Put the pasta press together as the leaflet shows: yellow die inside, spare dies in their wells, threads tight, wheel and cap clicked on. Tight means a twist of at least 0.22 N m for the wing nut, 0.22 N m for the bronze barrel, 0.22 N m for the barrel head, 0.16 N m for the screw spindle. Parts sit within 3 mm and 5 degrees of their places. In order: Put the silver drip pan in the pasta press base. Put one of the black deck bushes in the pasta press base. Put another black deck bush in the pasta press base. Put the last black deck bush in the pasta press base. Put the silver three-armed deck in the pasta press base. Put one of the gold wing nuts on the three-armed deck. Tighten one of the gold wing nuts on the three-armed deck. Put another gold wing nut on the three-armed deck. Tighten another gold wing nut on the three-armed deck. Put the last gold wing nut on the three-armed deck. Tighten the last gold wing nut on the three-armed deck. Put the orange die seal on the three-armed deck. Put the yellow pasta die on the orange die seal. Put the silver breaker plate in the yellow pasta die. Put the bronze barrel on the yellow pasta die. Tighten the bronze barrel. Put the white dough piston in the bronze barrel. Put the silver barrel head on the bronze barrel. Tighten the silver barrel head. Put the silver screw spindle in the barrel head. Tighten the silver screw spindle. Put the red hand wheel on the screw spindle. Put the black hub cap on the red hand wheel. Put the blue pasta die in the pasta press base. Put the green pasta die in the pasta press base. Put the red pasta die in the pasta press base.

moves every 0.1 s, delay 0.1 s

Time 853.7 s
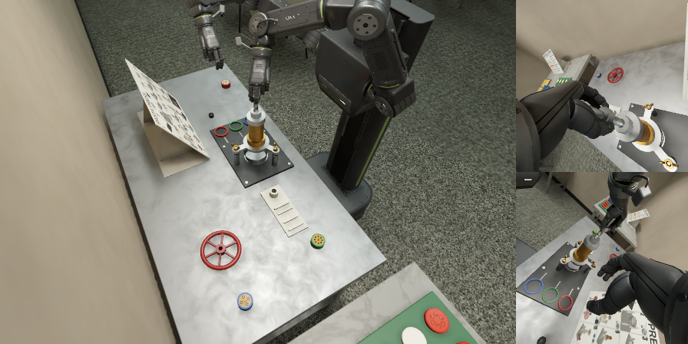C554 R463650483501600500539500408046t513510604i520568606m505568605r492534555l483533550e494625560 L498654439501600499515501599023t513479604i521444605m505443605r492466548l482466544e569588436

L502500499500519500500
L502500499500524500500t501480493r499499499l500499499
L502500499500527500500
L502500499500528501500
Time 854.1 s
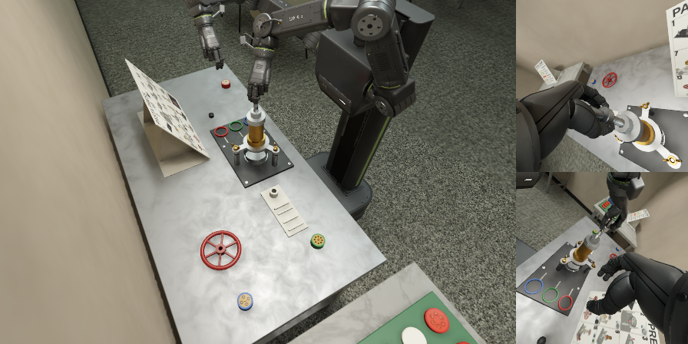C554 R463650483501600500539500408046t513510604i520568606m505568605r492534555l483533550e494625560 L498654439501600499531501595023t513479604i521444605m505443605r492465547l482466543e572586432

L502500499500529501500
L502500500500529500500
L502500499501529500500
L501500499501528500500
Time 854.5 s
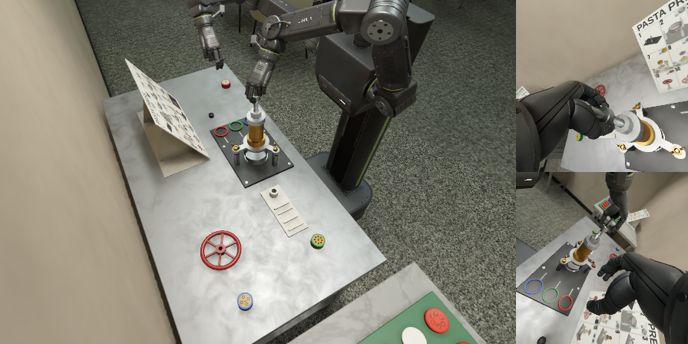C554 R463650483501600500539500408046t513510604i520568606m505568605r492534555l483533550e494625560 L498654439500600499562501579023t514479604i521444605m505443605r491465547l482465543e576585422

L501500499501528500500t499480494r500499500
L501500499500528500500
L502500499500529500500
L502500499500529500500
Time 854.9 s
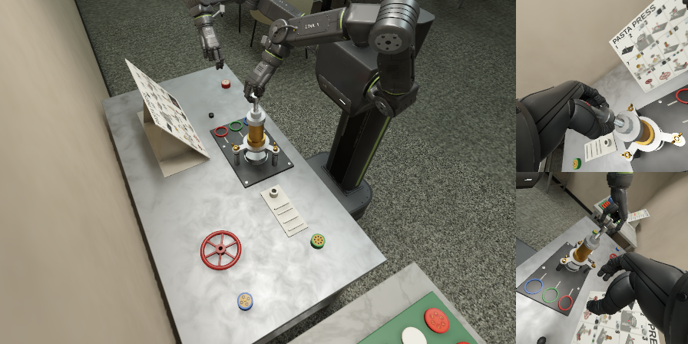C554 R463650483501600500539500408046t513510604i520568606m505568605r492534555l483533550e494625560 L498654439500600499580500559023t513479604i521444605m505443605r491464547l482465543e578586415

L502500499501529500500
L502500499501528500500
L501500499501528500500
L502500499500528500500
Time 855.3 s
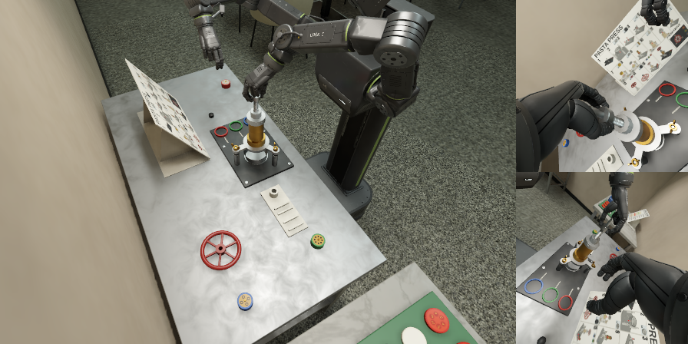C554 R463651483501600500539500408046t513510604i520568606m505568605r492534555l483533550e494625560 L498654439500600499595500531023t513479604i521444605m505443605r491464547l482465543e580590404

L501500499500529500500
L501500499500529500500
L501501499501529500500
L501501499501528500500
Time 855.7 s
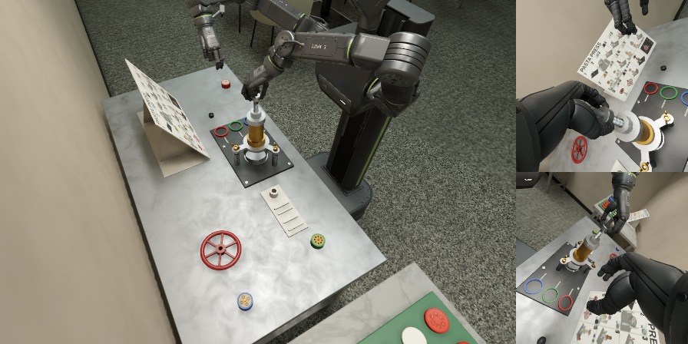C554 R463650483501600500539500408046t513510604i520568606m505568605r492534555l483533550e494625560 L498654439500600499600500501023t512479604i521445605m505443605r491464547l482465543e580595394

L501501499501528500500
L501500498500528500500
L501500498500528500500
L501501499500529500500
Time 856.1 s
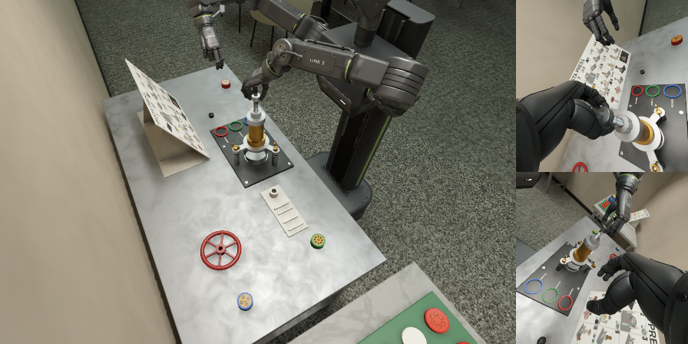C554 R463650483501600500539500408046t513510604i520568606m505568605r492534555l483533550e494625560 L498654439500600499595500470023t512479604i521445605m505443605r491464547l482465543e579604386

L501501499501529499500
L501501499501529499500
L501500498501529499500
L501500499501528500500
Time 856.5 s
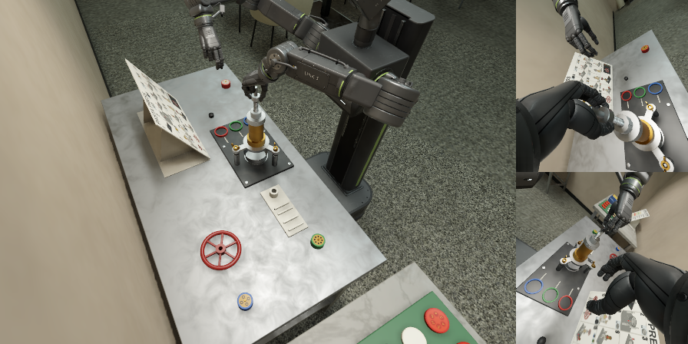C554 R463650483501600500539500408046t513510604i520568606m505568605r492534555l483533550e494625560 L498654439500600499582500442023t512479604i521445605m505443605r491464547l482465543e576613380

L501501499501528500500
L501501499500528500500
L501501499500529499500
L500501499500529499500
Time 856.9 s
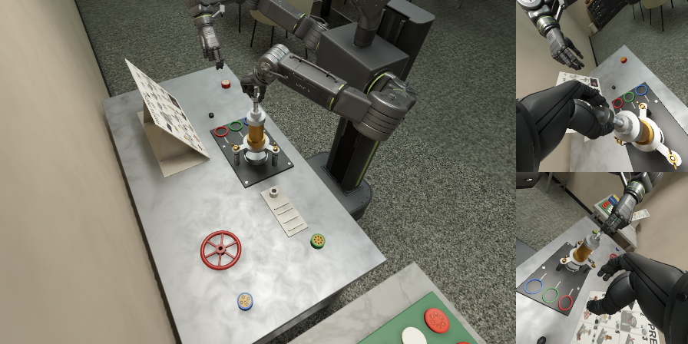C554 R463650483501600500539500408046t513510604i520568606m505568605r492534555l483533550e494625560 L498654439500600500560500420023t513479604i521445605m505443605r491464547l482465543e571620378

L500501499501529499500
L501501499501529500500
L501500499500529500500
L500501499500527500500
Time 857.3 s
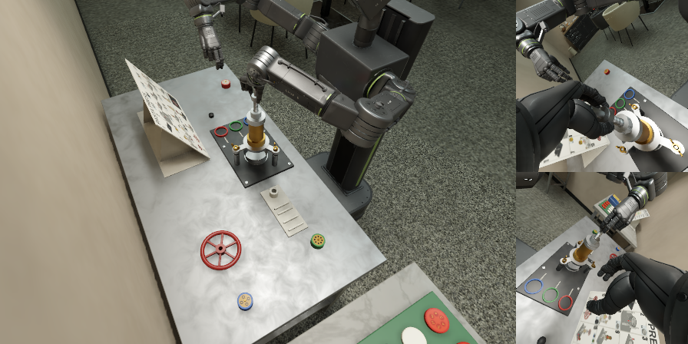C554 R463650483501600500539500408046t513510604i520568606m505568605r492534555l483533550e494625560 L498654439500600500533500406023t513479604i521444605m505443605r491464547l482465543e565626379

L500501499500523499500i497511497
L500501499500517499500
hold
hold
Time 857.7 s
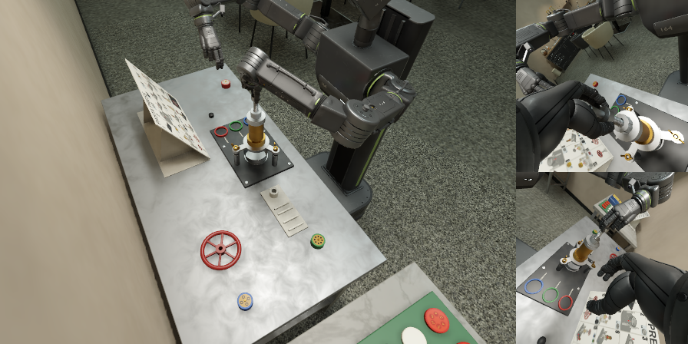C554 R463650483501600500539500408046t513510604i520568606m505568605r492534555l483533550e494625560 L498655439500600500507500400023t513479604i520444605m505443605r491464547l482465543e560630382

hold
hold
hold
L501500499500500500500
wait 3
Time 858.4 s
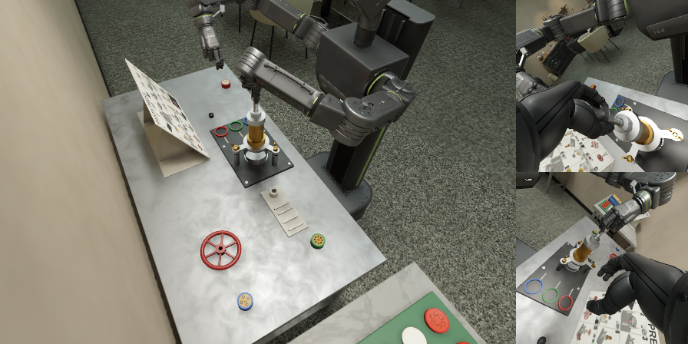C554 R463650483501600500539500408046t513510604i520568606m505568605r492534555l483533550e494625560 L498654439500600500503500400023t513479604i520444605m505443605r491464547l482465543e559629383

Lt499487497i499508498m500507498
Lt500497500i500502500m500502500
Lt500501500i500499500m500499500
Lt500501500i500498500m500499500
Lt500502500i499498500m500498500
Lt500502500i499498500m500498500
Lt500506500i500494500m500493500r500500501l500500501
Lt499510500i500489500m500489500r500503503l501502502
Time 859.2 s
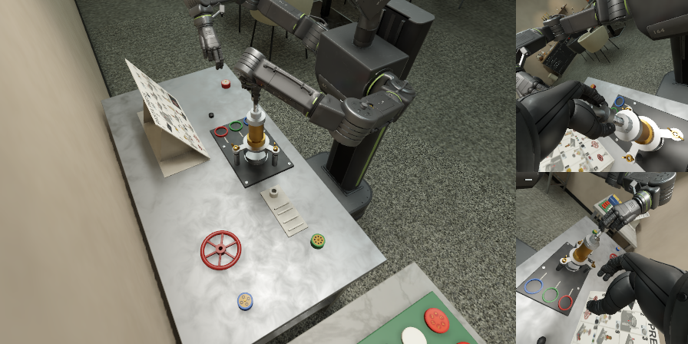C554 R463651483501600500539500408046t513510604i520568606m505568605r492534555l483533550e494625560 L498655439500600500503500400029t513482605i520440606m505440606r491464547l482465543e559629383

Li500491500m500491500r500502505l500502504
Lr500501503l500501503
Lt500502500r500500502l500500502
Lr500500502l500499503
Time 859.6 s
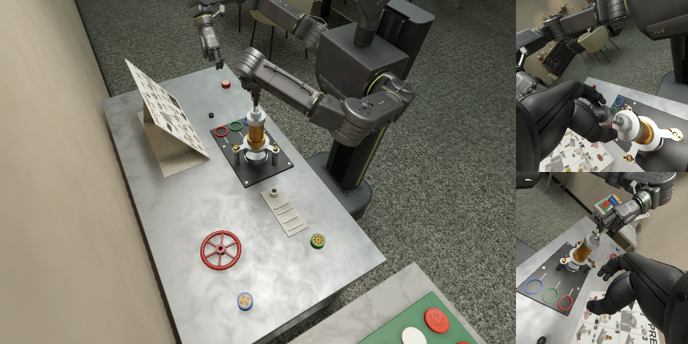C554 R463650483501600500539500408046t513510604i520568606m505568605r492534555l483533550e494625560 L498655439500600500503500400048t512491605i520430606m505430606r492466551l482467546e559629383

L501499500
Lr500500502l500500501
L500499501500497500500r500500502l500500501e502494501
L501499501500489500500e508492497
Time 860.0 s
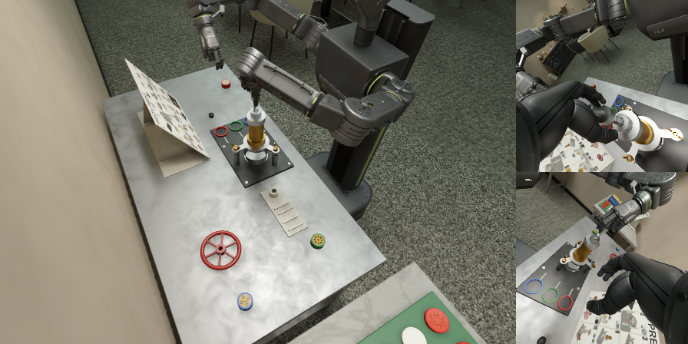C554 R463650483501600500539500408046t513510604i520568606m505568605r492534555l483533550e495625560 L498655439500600500503500400049t513491605i519430606m505430606r492466553l482466549e559629383

L501499500500477501500r500500502l501501502e517488491
L502499500500463501500e526484487
L502499499500451501500e533477487
L502499499501444501500e536468492
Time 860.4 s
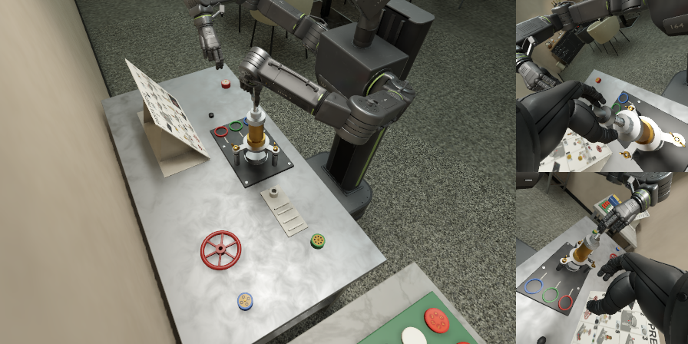C554 R463651483501600500539500408046t513510604i520568606m505568605r492534555l483533550e494625560 L497655439500600500522499403049t513491605i519430606m505430606r492466555l482467550e563625381

L502499499501441501500e535460501
L502498500501441501500e532453512
L502498500501441501500e527447524
L501498500500440501500e522444537
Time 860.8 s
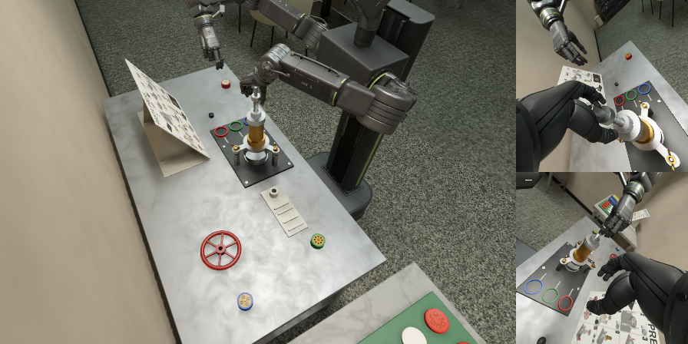C554 R463650483501600500539500408046t513510604i520568606m505568605r492534555l483533550e494625560 L497655439501600500580499440049t513491605i519430606m505430606r492466556l482467550e577610382

L501498500500440501500e515444548
L501499500500440501500e508449558
L501499499499439501500e499461556
L500499499499439501500e488475550
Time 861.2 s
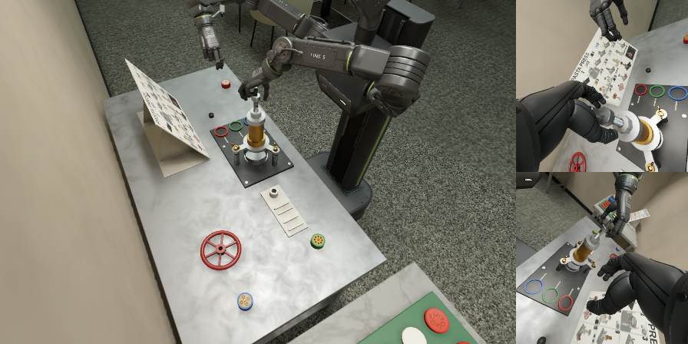C554 R463650483501600500539500408046t513510604i520568606m505568605r492534555l483533550e494625560 L498655439501600501600499492049t513491605i519430606m505430606r492466556l482467550e580597393

L500499499498439501500e477489542
L500499499498439501500
L501499500498439501500
L502499500499440501500e474496554
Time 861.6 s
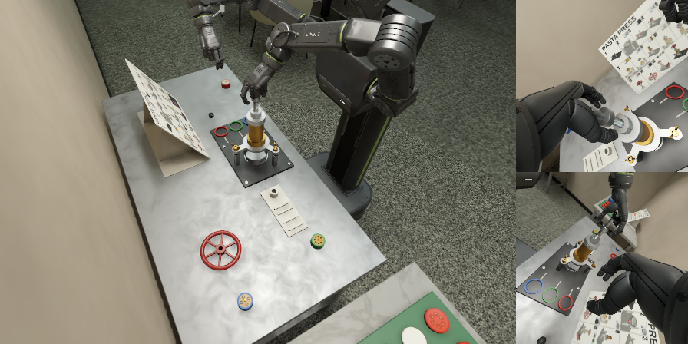C554 R463650483501600500539500408046t513510604i520568606m505568605r492534555l483533550e494625560 L497655439500600501583499555049t513491605i519430606m505430606r492466556l482467550e576590407

L502499501499442500500e477497559
L502499501499451500500e484496562
L502499501499462500500e490497558
L502499501499477500500e495499541
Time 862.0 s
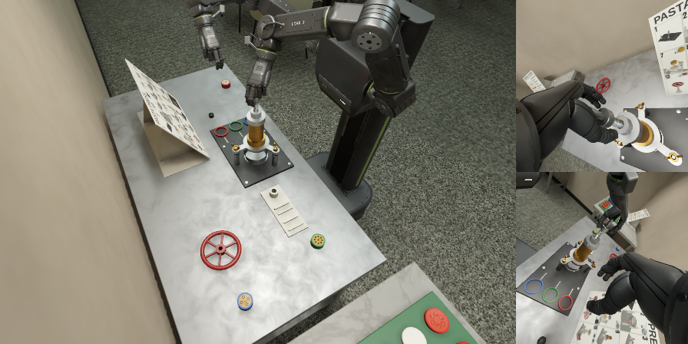C554 R463650483501600500539500408046t513510604i520568606m505568605r492534555l483533550e494625560 L497655439500600500535500594049t513491605i519430606m505430606r492466556l482467550e570589425

hold
hold
Lt500496500i500503500m500504500
Lt500491500i500509500m500510500
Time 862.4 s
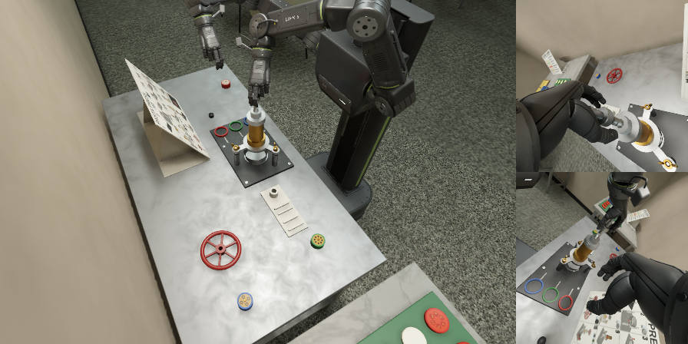C554 R463650483501600500539500408046t513510604i520568606m505568605r492534555l483533550e494625560 L497654439500600499515501599049t513491605i519430606m505430606r492466556l482467550e569588435

Lt500489500i500511500m500512500
Lt500489500i500512500m500513500
Lt500489500i500512500m500511500
Lt500496500i500507500m500501500
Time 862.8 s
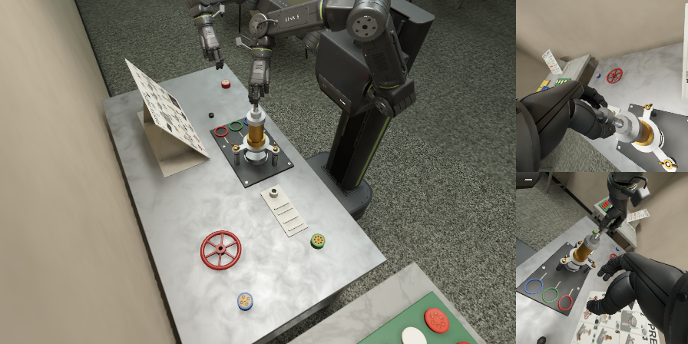C554 R463650483501600500539500408046t513510604i520568606m505568605r492534555l483533550e494625560 L497654439500600499515501599026t513481605i520442606m505442606r492466556l482467550e569588435

Lt500497499i500502499m500503498
Lt501488497i499505498m500507497r500500499l500500498
Lt502480494i499509497m500511496r500500497
Lt502477492i499511496m500513495
Lt502478493l501500498
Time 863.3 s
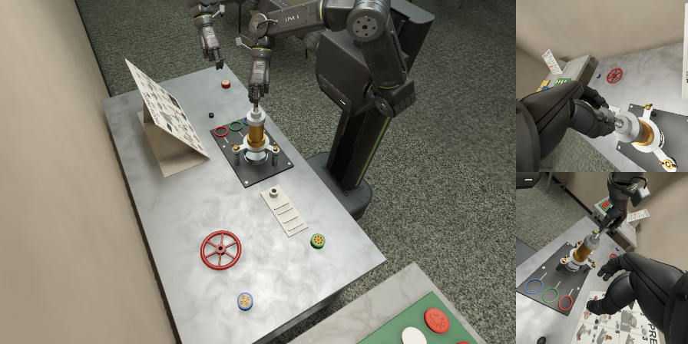C554 R463651483501600500539500408046t513510604i520568606m505568605r492534555l483533550e494625560 L497654439500600499515501599023t513479605i520445606m505443606r492466554l482467549e569588435

Lt501478493i498511497m499513495r500500498
Lt501482495i498509498m499512496r500500498l501500498
Lt500484496i498508498m500510497r500500498l500500498
Lr500500498l500500498
L502499500500503500500r500500498l500500498
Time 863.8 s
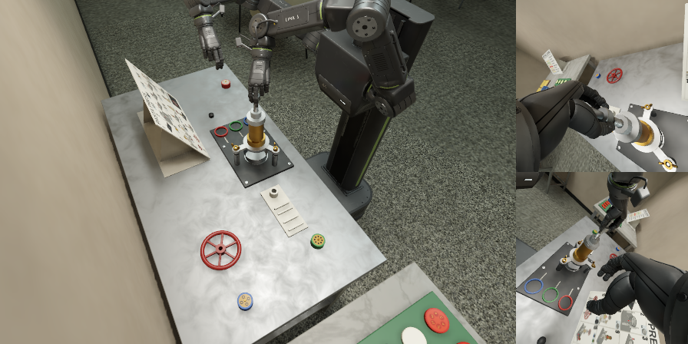C554 R463651483501600500539500408046t513510604i520568606m505568605r492534555l483533550e494625560 L497654439500600499515501599023t513480605i520445606m505443606r492466551l483467546e569588435

L501500500500507500500r500500498
L501500500500514500500
L501501500500521500500
L501501500500525500500r500499499l500499499
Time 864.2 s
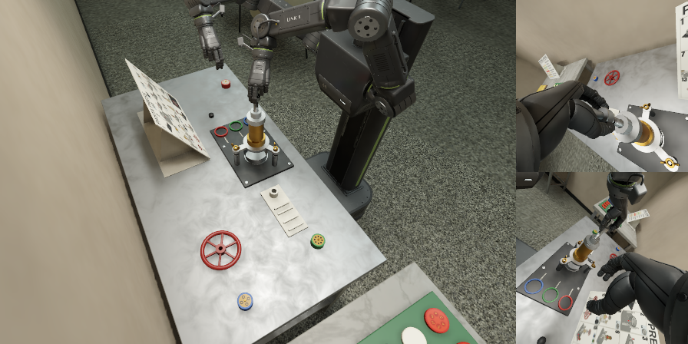C554 R463650483501600500539500408046t513510604i520568606m505568605r492534555l483533550e494625560 L497655439500600499524501597023t513480605i520445606m506443606r492467549l482467545e570588434

L502501500500528500500
L502500500500528500500t501482495
L502500500501529500500t501480494i499509497m499511496r500499499l500499499
L502500499501528500500
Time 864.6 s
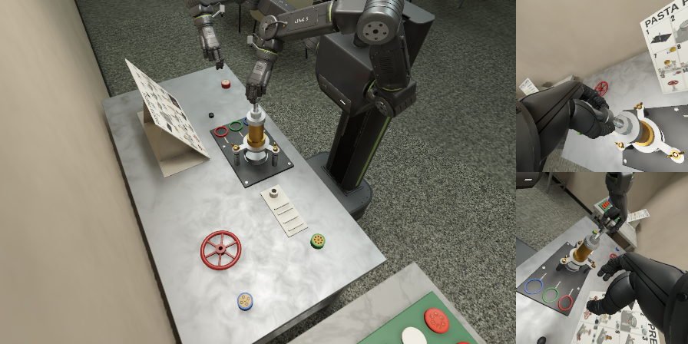C554 R463650483501600500539500408046t513510604i520568606m505568605r492534555l483533550e494625560 L497655439500600499551501586023t513480605i520445606m506444606r492466548l482466544e573586427

L502500499501528500500
L502500499500528500500r499499499
L501500499500529500500
L501500499500529500500t500478493i499510497m500511495
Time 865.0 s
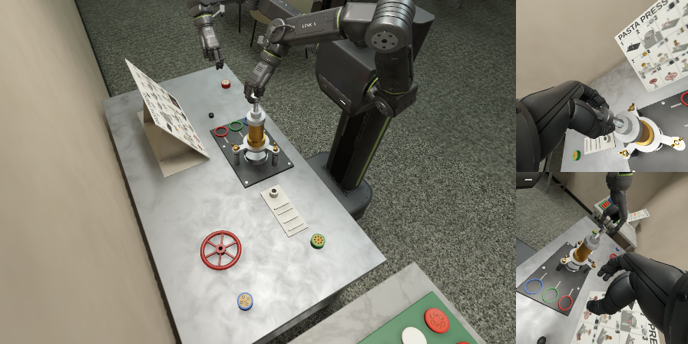C554 R463650483501600500539500408046t513510604i520568606m505568605r492534555l483533550e494625560 L497655439500600499577500563023t514480605i520446605m505444606r491465547l482465543e577587416

L501500499500529500500t500477492m500512495r500499500
L501500499500528501500
L501500499501528501500t500477493
L501500499501528500500
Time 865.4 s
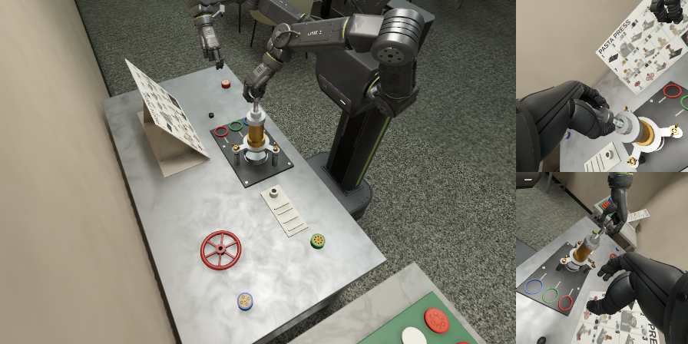C554 R463650483501600500539500408046t513510604i520568606m505568605r492534555l483533550e494625560 L497655439500600499593501536023t514480605i520446605m505444606r491464547l482465543e579589406

L501500499501529500500
L501500499500529500500
L501501499500528500500
L501501499500524500500
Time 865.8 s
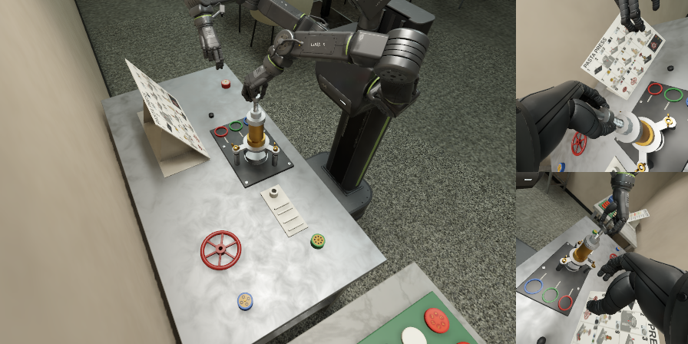C554 R463650483501600500539500408046t513510604i520568606m505568605r492534555l483533550e494625560 L497655439500600500600500510022t515480605i520446605m505445605r491464547l482465543e580594398

L501500499500519500500t496477492m500510496
L501500499500514500500
L501500500500498500500
Lt493477493
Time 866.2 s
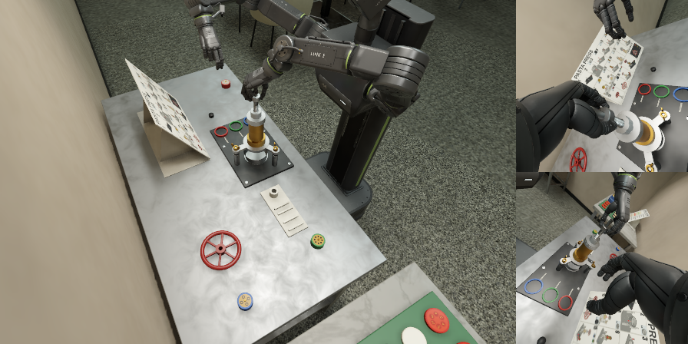C554 R463650483501600500539500408046t513510604i520568606m505568605r492534555l483533550e494625560 L497655439500600499599500489022t518480605i520446605m504446605r491464547l482465543e579599391

hold
L501500500500498500500
hold
Lt494474491i498511497m501511496
Lt496465484i497516494m500515493
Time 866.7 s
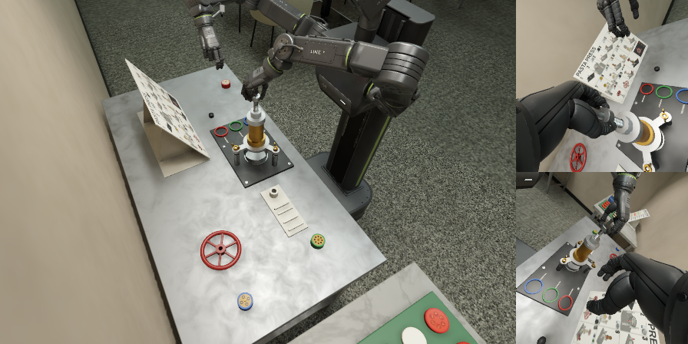C554 R463650483501600500539500408046t513510604i520568606m505568605r492534555l483533550e494625560 L497655439500600499600500496021t516479605i520446605m505445605r491464547l482465543e579598392

Lt497464484i497517494m500516493
L501500499500502500500
L501500499500504500500t496465484
L501500499500505500500
L501500499500506500500
L501500499500506500500
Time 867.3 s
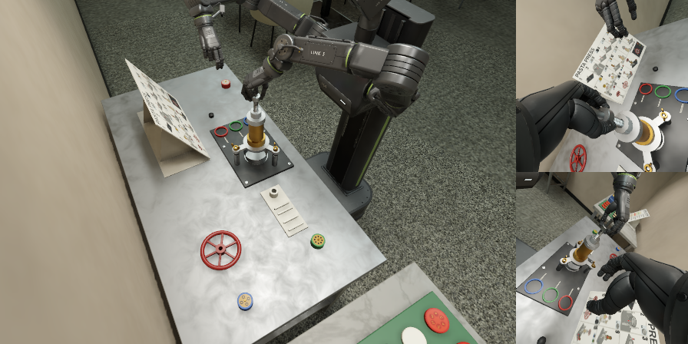C554 R463650483501600500539500408046t513510604i520568606m505568605r492534555l483533550e494625560 L497655439500600499600500493021t516479605i520446605m505445606r491464547l482465543e579598391

L500500499500506500500
L500500499500505500500
L500500499500504500500
L500500499500504501500t494465484
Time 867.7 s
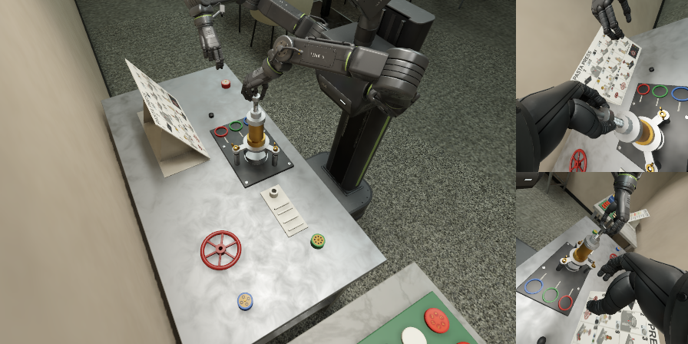C554 R463650483501600500539500408046t513510604i520568606m505568605r492534555l483533550e494625560 L497655439500600499599500488021t516479605i520446605m505445606r491464547l482465543e579600390

hold
L501500499500503500500
L500500499500503500500
hold
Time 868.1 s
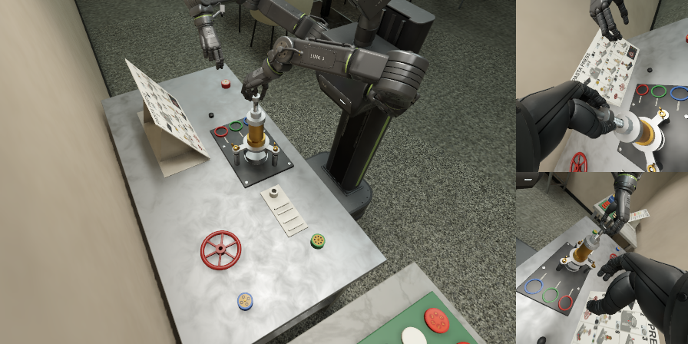C554 R463650483501600500539500408046t513510604i520568606m505568605r492534555l483533550e494625560 L497655439499600499599500485021t516479605i520446605m505445606r491464547l482465543e579601389

L500500499500503500500
hold
L501500499500503500500t493465484
hold
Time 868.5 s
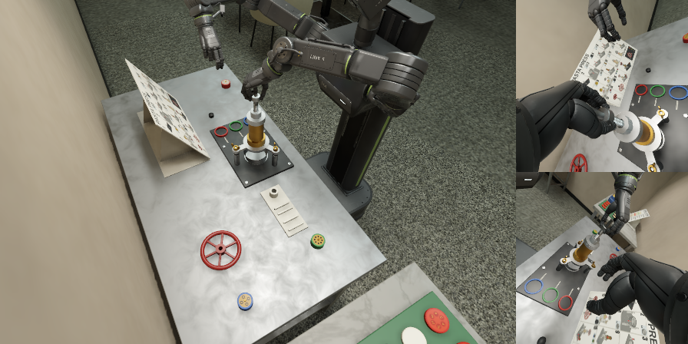C554 R463650483501600500539500408046t513510604i520568606m505568605r492534555l483533550e494625560 L497655439500600499598500483021t516479605i520446605m505445606r491464547l482465543e579601388

L501499499501503500500
hold
L500499499500503500500t492465483
hold
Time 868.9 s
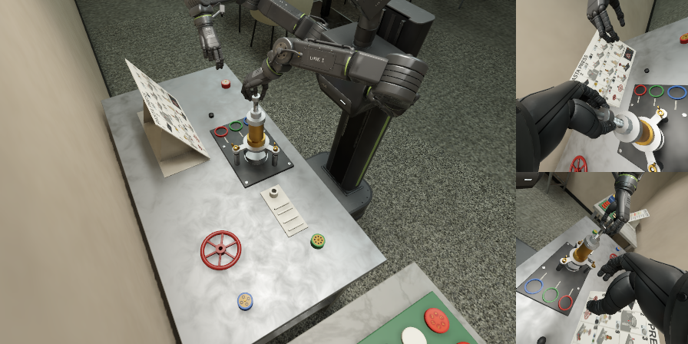C554 R463650483501600500539500408046t513510604i520568606m505568605r492534555l483533550e494625560 L498655439500600500598500481021t516479605i520446605m505445606r491464547l482465543e579602388

L501500500500500500500
hold
hold
hold
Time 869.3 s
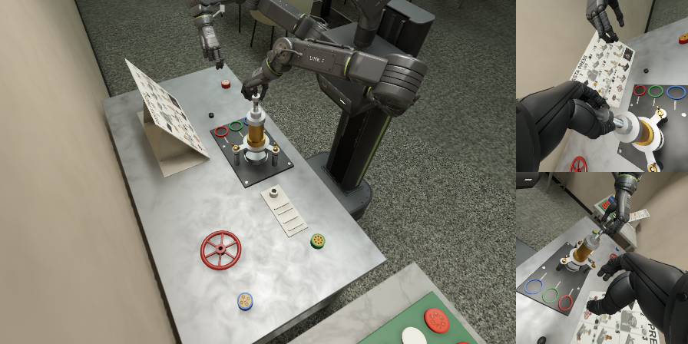C554 R463650483501600500539500408046t513510604i520568606m505568605r492534555l483533550e494625560 L498655440500600500598500481021t514479604i520447605m505445606r491464547l482465543e579602388

L501499498
Lt495466485i498515495
Lt495483495i499507498m500508497
Lt500501500i499500500m500501500
Li499499500m500499500
Lt499501500i500499500m500498500
Lt498501500i500498500m500498500
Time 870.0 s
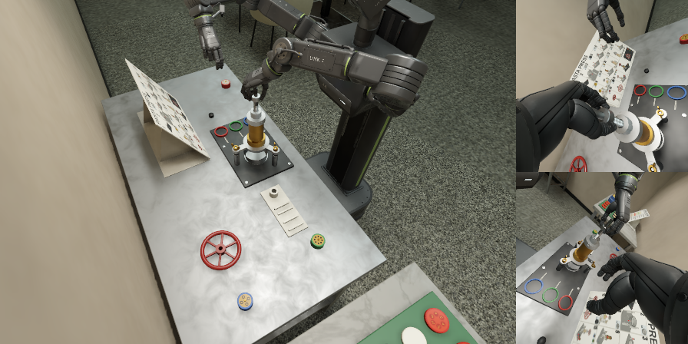C554 R463651483501600500539500408046t513510604i520568606m505568605r492534555l483533550e494625560 L497655439500600500598500481025t515482605i520445606m504444606r491464547l482465543e579602388

Lt499502500i500497500m500497500
Lt498507499i500490499m500492499r500500502l500501502
Lt498510499i499486499m501488499r500502505l500501504
Lt499507500i499489500r500501503l501502505
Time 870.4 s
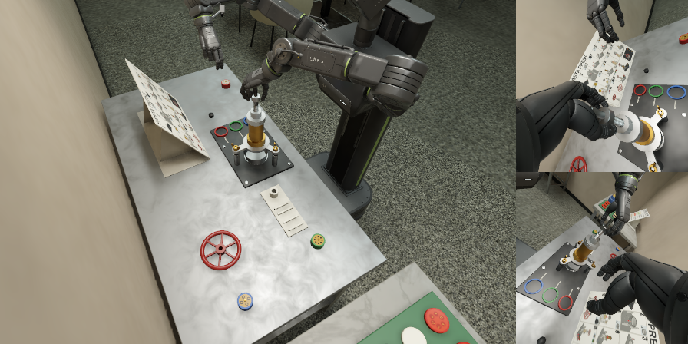C554 R463650483501600500539500408046t513510604i520568606m505568605r492534555l483533550e494625560 L497655439500600500598500480035t514486604i520439605m504438606r492464548l482466544e579602388

Lr500502505l500500502
Li500499500r500501504l501501502
Lr500501504
Ll500501502
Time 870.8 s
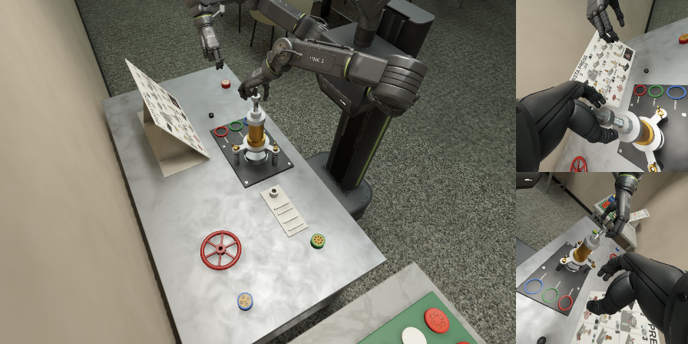C554 R463650483501600500539500408046t513510604i520568606m505568605r492534555l483533550e494625560 L497655439500600500598500480049t513492605i520430605m505430605r492466555l482468548e579602388

hold
Ll500500501
hold
Ll500499501
hold
L502498500
L502489500
L503479500
L502465498500499501500
